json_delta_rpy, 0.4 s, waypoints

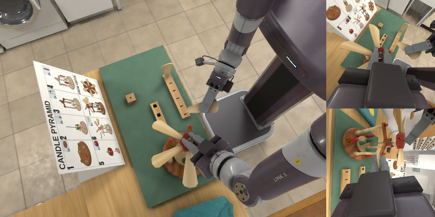R 411 67 240, 70 54 -47, 41 23 88, 7. L 509 154 298, 24 -73 -64, -95 -33 1, 16. Camera 610 260 932, -10 -33 -94, -92 39 -4

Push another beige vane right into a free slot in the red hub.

{"right": {"position": {"x": -6.5, "y": 70.2, "z": 21.5}, "rotation": {"roll": -15.4, "pitch": -11.3, "yaw": 22.8}, "grip": 0.00}, "left": {"position": {"x": 0.0, "y": -0.6, "z": -1.0}, "rotation": {"roll": 0.0, "pitch": 0.1, "yaw": -0.8}, "grip": 0.00}}
